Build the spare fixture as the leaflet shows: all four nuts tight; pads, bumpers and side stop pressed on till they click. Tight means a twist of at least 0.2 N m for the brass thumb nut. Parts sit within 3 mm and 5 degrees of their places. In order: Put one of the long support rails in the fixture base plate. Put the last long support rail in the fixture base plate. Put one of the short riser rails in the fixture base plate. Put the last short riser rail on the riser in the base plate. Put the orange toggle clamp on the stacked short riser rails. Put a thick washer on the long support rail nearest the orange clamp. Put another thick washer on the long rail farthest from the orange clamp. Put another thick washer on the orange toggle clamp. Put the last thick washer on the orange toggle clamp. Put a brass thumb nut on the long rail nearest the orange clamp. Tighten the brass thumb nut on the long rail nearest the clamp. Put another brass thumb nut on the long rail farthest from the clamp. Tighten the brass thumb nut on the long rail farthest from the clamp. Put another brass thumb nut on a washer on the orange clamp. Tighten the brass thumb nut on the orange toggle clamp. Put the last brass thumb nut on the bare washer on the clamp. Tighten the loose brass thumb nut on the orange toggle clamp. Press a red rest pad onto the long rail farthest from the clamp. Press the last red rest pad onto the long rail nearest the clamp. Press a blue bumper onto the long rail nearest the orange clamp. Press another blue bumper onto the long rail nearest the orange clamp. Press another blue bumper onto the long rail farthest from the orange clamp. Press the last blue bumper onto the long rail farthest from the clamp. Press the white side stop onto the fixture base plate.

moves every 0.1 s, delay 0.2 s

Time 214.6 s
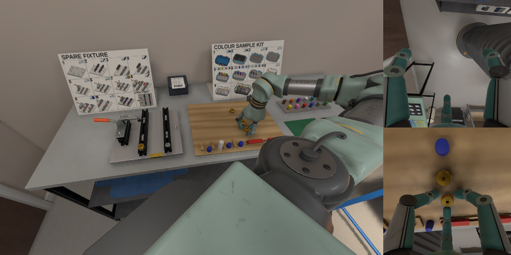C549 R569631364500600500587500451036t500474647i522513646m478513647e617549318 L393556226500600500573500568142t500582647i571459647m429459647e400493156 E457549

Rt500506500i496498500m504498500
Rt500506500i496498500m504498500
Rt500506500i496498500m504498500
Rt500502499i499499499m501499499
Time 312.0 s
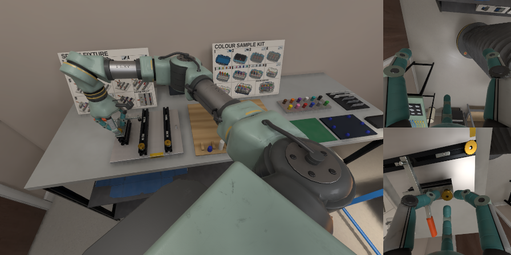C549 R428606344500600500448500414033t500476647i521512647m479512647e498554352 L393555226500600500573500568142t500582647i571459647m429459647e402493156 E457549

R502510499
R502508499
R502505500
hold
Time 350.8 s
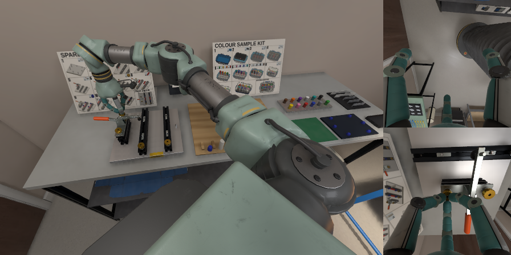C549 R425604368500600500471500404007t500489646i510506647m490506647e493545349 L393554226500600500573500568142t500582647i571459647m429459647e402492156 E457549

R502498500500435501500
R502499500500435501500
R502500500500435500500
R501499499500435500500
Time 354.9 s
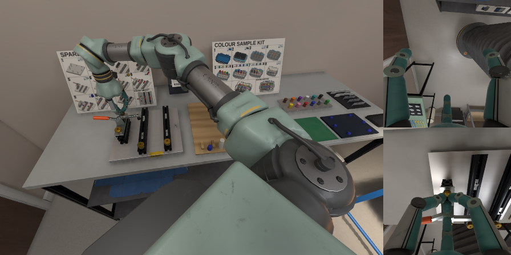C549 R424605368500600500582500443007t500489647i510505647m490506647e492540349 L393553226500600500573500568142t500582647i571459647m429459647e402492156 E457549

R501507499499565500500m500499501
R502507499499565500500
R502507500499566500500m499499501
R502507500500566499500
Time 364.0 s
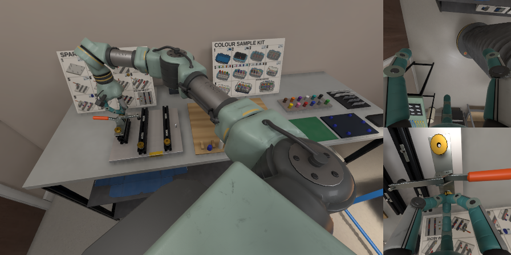C549 R425606368500600500413500549000t500491645i506502643m494503643e492549349 L393553226500600500573500568142t500582647i571459647m429459647e402492156 E457549

R501497500500496501500
R501496500500478501500m507497496
R501495500500457501500i494498497m506497497
R501494500501442501500t500498501i504504503m496503503
R501494500500437501500t500498501
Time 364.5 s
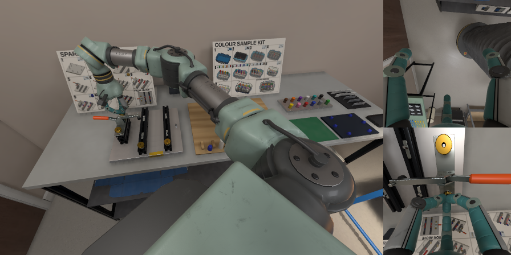C549 R425606367500600499406500535000t500490645i506502643m494503644e493548349 L393553226500600500573500568142t500582647i571459647m429459647e403492156 E457549

R501496499500436500500
R501498499500437500500
R501499499500437500500
R502499500500437501500
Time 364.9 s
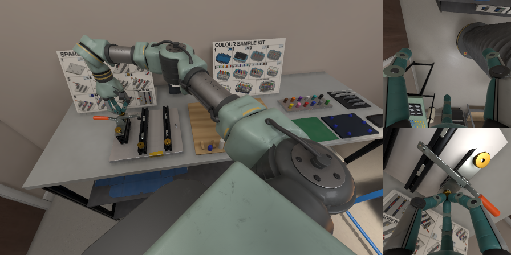C549 R425604367500600499409500459006t500489646i509506646m490505646e493545349 L393553226500600500573500568142t500582647i571459647m429459647e403492156 E457549

R502498500500437501500
R502498500500437501500
R502499499501437500500
R502499499501437500500
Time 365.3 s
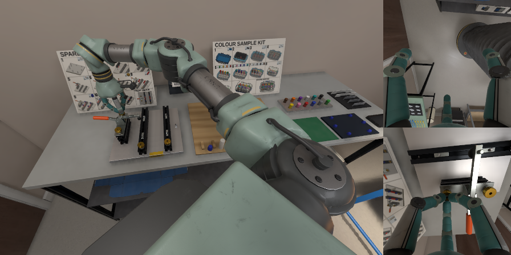C549 R425604367500600499475499403007t500488646i510506646m490505646e493542349 L393553226500600500573500568142t500582647i571459647m429459647e403492156 E457549

R502498499500437500500
R502498500500437500500
R501499500500437500500
R502500499500437500500
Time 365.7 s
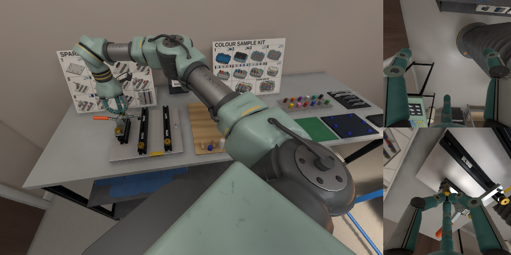C549 R425604367500600500552500415007t500488646i510506646m490505646e493540348 L393553226500600500573500568142t500582647i571459647m429459647e403492156 E457549

R502499499500438500500
R502498499500438501500
R501498500500437501500
R502499500500437500500
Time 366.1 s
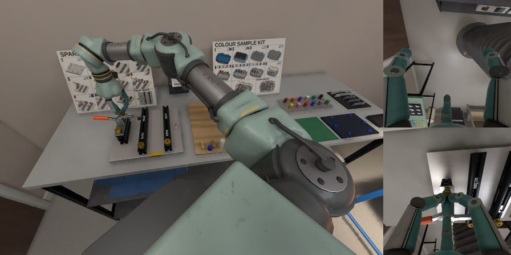C549 R425604367501600500595499468007t500488646i510506646m490505646e493539348 L393553226500600500573500568142t500582647i571459647m429459647e403492156 E457549

R502499500500437500500
R502499499500441500500
R502499499500459500500
R502499499500480500500
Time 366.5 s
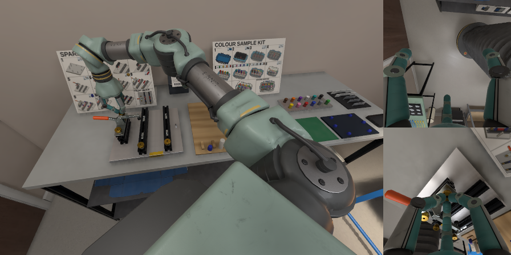C549 R425604367500600500585500553007t500488646i510506646m490505646e493537348 L393553226500600500573500568142t500582647i571459647m429459647e403492156 E457549

hold
hold
hold
R501501500
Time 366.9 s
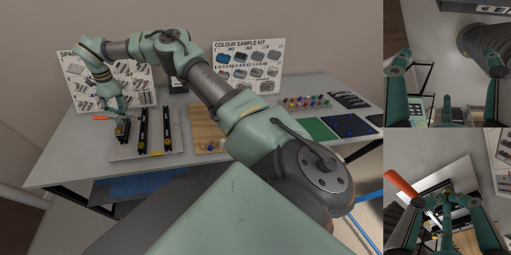C549 R425604367500600500574500567007t500488646i510506646m490505646e493537347 L393553226500600500573500568142t500582647i571459647m429459647e403492156 E457549

R501503501
R501506500
R502506500500504501500
R502507500500522501500e499513502
R502507500499543500500e498511500
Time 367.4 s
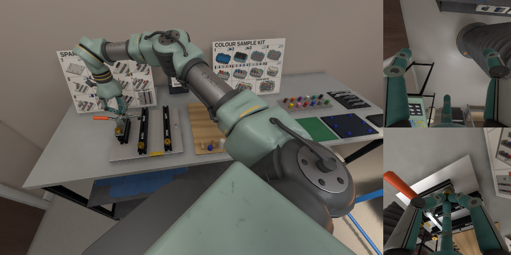C549 R424605367500600500575500567007t500488646i510506646m490505646e492538348 L393553226500600500573500568142t500582647i571459647m429459647e403492156 E457549

R502507500499557500500e497512501
R501506500499562499500i500501501
R502506500500563500500
R502506499500564500500m499500501
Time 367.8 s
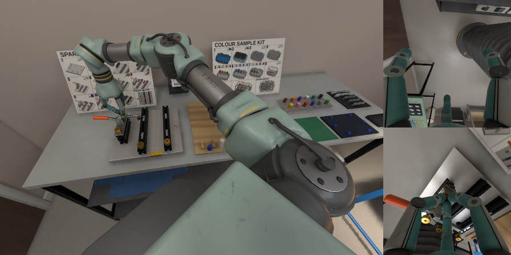C549 R424606368500600500599500511007t500488646i510505646m491506646e492540348 L393553226500600500573500568142t500582647i571459647m429459647e402492156 E457549

R502507499500564500500i500502502m499500502
R502507499499564500500
R502507499499563500500i500503502
R502507499499563500500
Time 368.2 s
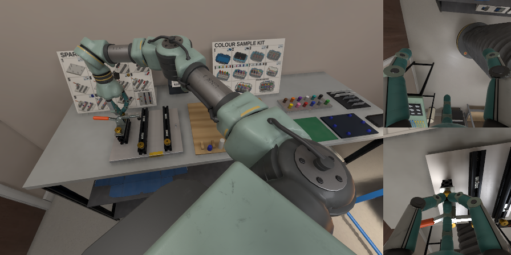C549 R424605368499600500577501436006t500488646i510504646m491506646e492542349 L393554226500600500573500568142t500582647i571459647m429459647e402492156 E457549

R501507499500564499500m498500501
R501507499500564499500i500504501
R501507499500564499500i500505501m497501501
R502507500500563500500
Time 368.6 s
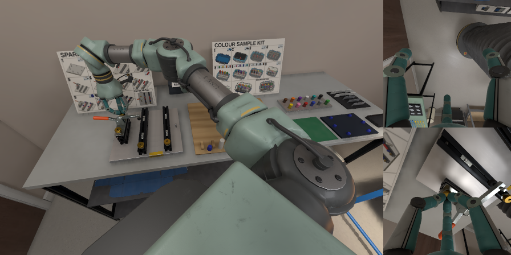C549 R424605368500600500518500402006t500488646i510504646m491506646e492543349 L393554226500600500573500568142t500582647i571459647m429459647e402492156 E457549

R502507500500563500500
R502507500500564500500i500506502m496501502
R501507500499564500500
R501507500500564500500i500507502
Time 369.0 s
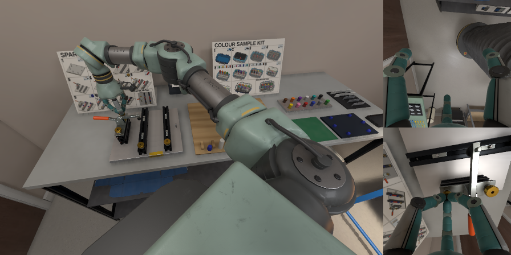C549 R424606368500600500443500418006t500488646i510504646m491505646e492544349 L393554226500600500573500568142t500582647i571459647m429459647e402492156 E457549

R501507500500564500500
R502507500500564499500i501508503m496502503
R502507500499563499500
R502507500499560499500t500501500m495502503
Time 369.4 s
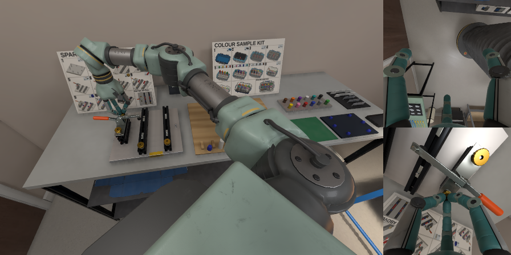C549 R424606368499600500401499484006t500488647i509504646m491505646e492547349 L393554226500600500573500568142t500582647i571459647m429459647e402492157 E457549

R502507500500542500500
Rt500502499i503507503m494500503
Rm493499503
Rt500503499i504507503m493498503
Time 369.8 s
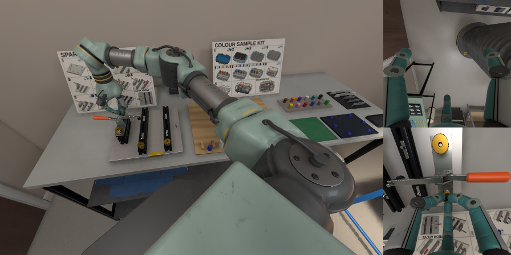C549 R424606368499600500412499547007t500487647i508506646m492508646e493549349 L393554226500600500573500568142t500582647i571459647m429459647e402492157 E457549

R503507501499501499500m492498503
Ri505507503m492497503
hold
Ri506506503m491496503
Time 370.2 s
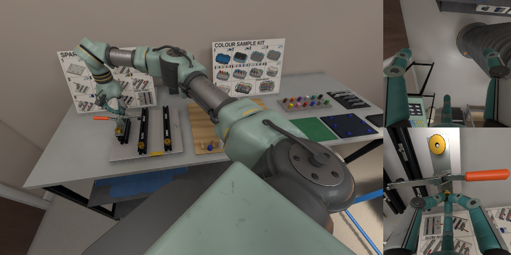C549 R424606368499600500412499548007t500488647i508506646m492508646e493549349 L393554226500600500573500568142t500582647i571459647m429459647e402492157 E457549

R503503500t500503498
R503499500500497500500t500504498m490496503
R503498500500479500500i507506503m490496503
R502498501500459500500t500501500i506504502
R503497500500445500500t500498501i499497499m494500502
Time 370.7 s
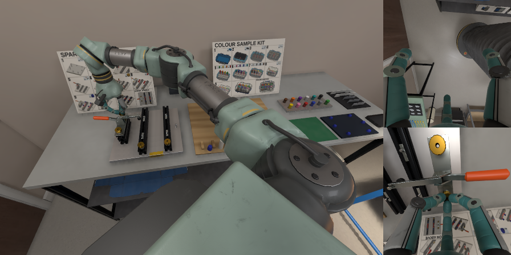C549 R424605367500600500411500546009t500490646i511510648m488504647e493548349 L393554226500600500573500568142t500582647i571459647m429459647e403492156 E457549

R503497500500441500500i496494498m495500501
R502496499500440500500i496495498m505503499
R502497500500440500500m507503498
R501498499500440500500
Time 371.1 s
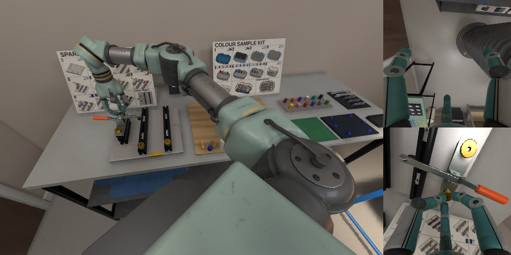C549 R425605368500600499402500480013t500489646i512508648m482503649e493545349 L393554226500600500573500568142t500582647i571459647m429459647e403492156 E457549

R502499500500440501500
R502499500500440501500m502500499
R502499500500440500500e498499497
R502499499500440500500
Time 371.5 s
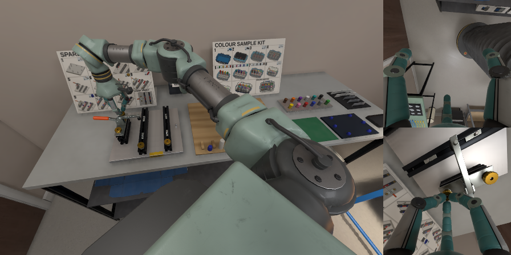C549 R425604368500600499443500418008t500489646i510506647m489506647e493543349 L393554226500600500573500568142t500582647i571459647m429459647e403492156 E457549

R502499499500440500500
R502498500500440501500
R502498499500444501500t500495500i503501500m496502500
R502499499500461500500t500487500i510506500m489506500
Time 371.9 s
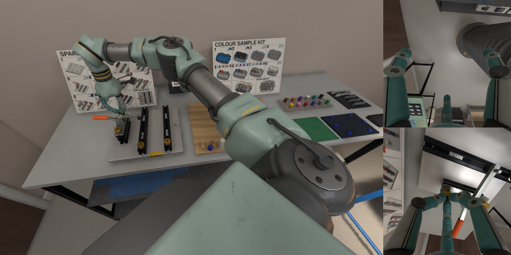C549 R425604368500600500505500400007t500489646i510506647m490506647e493542348 L393553226500600500573500568142t500582647i571459647m429459647e403492156 E457549

Rt500488500i510506500
hold
hold
hold
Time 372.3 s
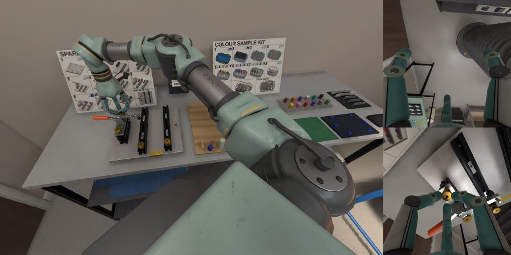C549 R424604367500600500555499417028t500477647i519511647m481511646e493540348 L393553226500600500573500568142t500582647i571459647m429459647e403492156 E457549

hold
hold
R502502500 Le495494503
R502506500
R502509500
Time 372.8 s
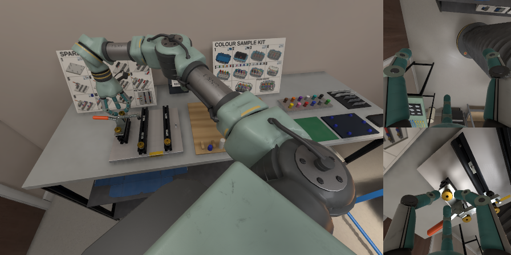C549 R424604367500600500555499417032t500476647i521512647m479512647e493540348 L393553226500600500573500568142t500582647i571459647m429459647e403492156 E457549

R503511500
R502508500
R502504500501500501500
hold
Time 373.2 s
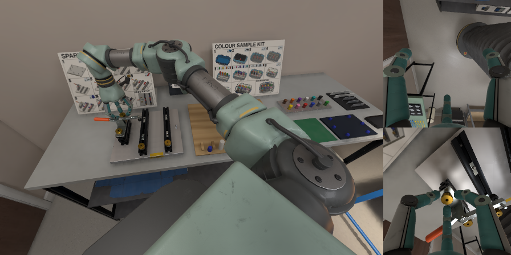C549 R425610368501600500555499417032t500476647i521512647m479512647e493544348 L393555226500600500573500568142t500582647i571459647m429459647e402493156 E457549

hold
Rm499501500
Rt500504500i496497500m504499500
Rt500505500i495497500
Rt500505500i495497500m504498500
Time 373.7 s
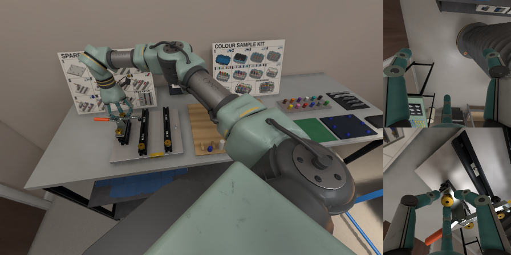C549 R425611368500600500555500417032t500476647i521512647m479511646e493544349 L393555226500600500573500568142t500582647i571459647m429459647e402493155 E457549

Rt500505500i495497500m504498500
Rt500501500i495497500m504497500
Rt500505498i492496496m506496497
Rt500515492i481489487m519489488
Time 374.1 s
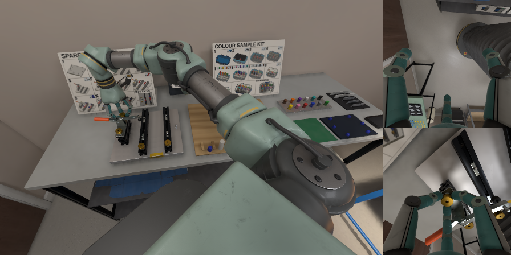C549 R425611368500600500555500417022t500481647i516509648m483510647e493544349 L393555226500600500573500568142t500582647i571459647m429459647e402493156 E457549

Rt500524486i471483477m529484479
Rt500526485i469482476m531483477
hold
Rt500524486
hold
R502498499500501500500
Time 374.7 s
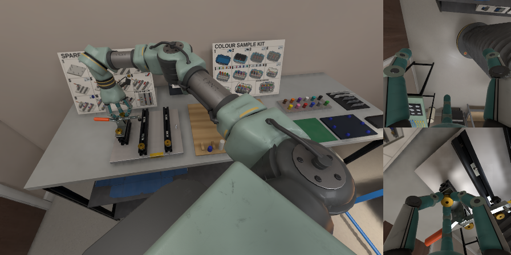C549 R425611368500600500555500417018t500483646i514508646m484509646e493545349 L393555226500600500573500568142t500582647i571459647m429459647e402493155 E457549

R502498499500506500500
R501498499500513500500
R501498499500518500500
R501498499500519500500
R501498499500519500500i469485477m529481477
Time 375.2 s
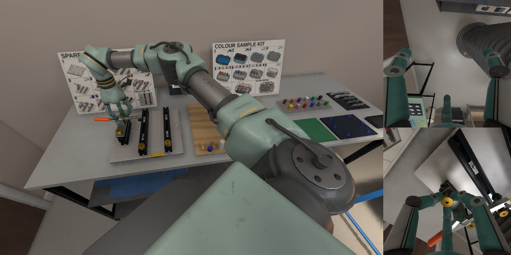C549 R425611368500600500546500411018t500483646i515507646m485510646e493545349 L393555226500600500573500568142t500582647i571459647m429459647e402493155 E457549

R501498499500519500500t500518490i473490483m523483483
R502497499500520501500t500516492i475493486m519483486
R502497499500520501500i474494485
R502498499500520500500t500518490i471493482m521480483
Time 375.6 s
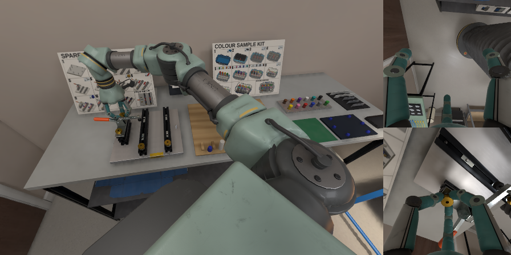C549 R425611367500600500523500403018t500484645i516504646m487512646e493545348 L393555226500600500573500568142t500582647i571459647m429459647e402493155 E457549

R501498499500519500500t500521488i468492479m524478480
R501498499500519500500t500523486i466491476m526477477
R501498499500520500500i465491476m526476477
R501498500500520500500t500523487i465492477
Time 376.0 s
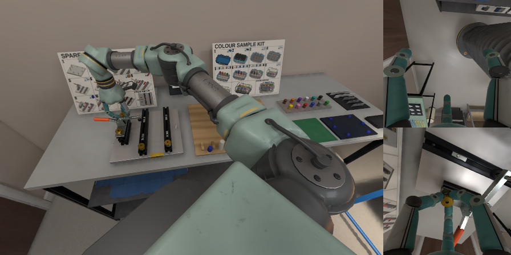C549 R425611368500600500496500400018t500484645i516504646m487512646e493546349 L393555226500600500573500568142t500582647i571459647m429459647e402493155 E457549

R501498500500519500500
R501497499500513500500
Ri464493476m525474477
hold
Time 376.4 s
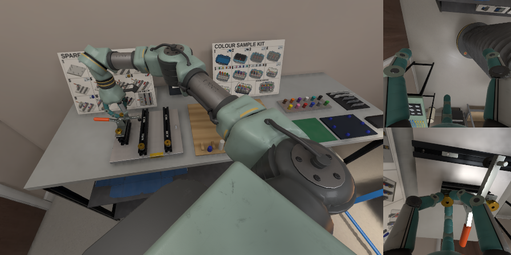C549 R425611368500600500473500404017t500484645i516504646m487512646e493546349 L393555226500600500573500568142t500582647i571459647m429459647e402493156 E457549

hold
Rt500517491i472492483m522482483
Rt500506497i490498496m507492496
Rt500499500i501500500m499500500
R501498500t500498500i501501500m498501500
Rt500498500i502502500m497501500
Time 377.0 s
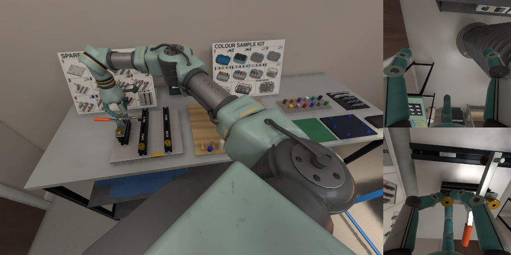C549 R425611367500600500472500404019t500483646i517504646m486512646e493546349 L393555226500600500573500568142t500582647i571459647m429459647e402493155 E457549

Rt500497500i502503500m496502500
Ri501502499m497501500
Ri501502499
hold
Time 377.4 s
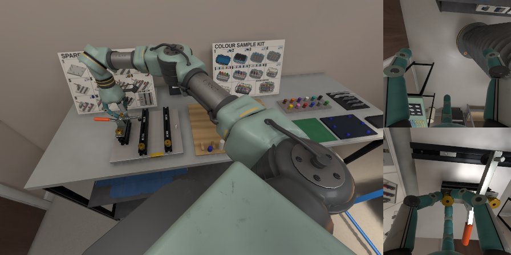C549 R425611368500600500472500404027t500479646i520507647m483514646e493546349 L393555226500600500573500568142t500582647i571459647m429459647e402493156 E457549

Ri502502500
R502499499500497500500t500499500i501503500m498499500
R502499499500484501500t500498501i501503501
R502499499500469501500i500503501
R502498500500458500500m499499501
